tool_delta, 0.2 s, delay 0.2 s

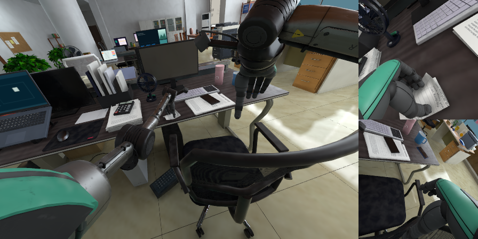R 158 197 312, 0 100 0, 51 0 86, 96, tips 15 -12 123, 21 106 124, 4 106 125, -13 107 122, -28 104 102. L -106 455 691, 3 100 4, 43 2 -90, 37, tips 16 -4 124, 21 -55 125, 4 -58 126, -12 -56 122, -28 -92 108. Camera 1221, -7 60 80, 99 12 0

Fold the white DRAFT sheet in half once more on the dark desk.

R501501501 L500500498499500500493t500494500i500499500m500502499r500500500l500500500
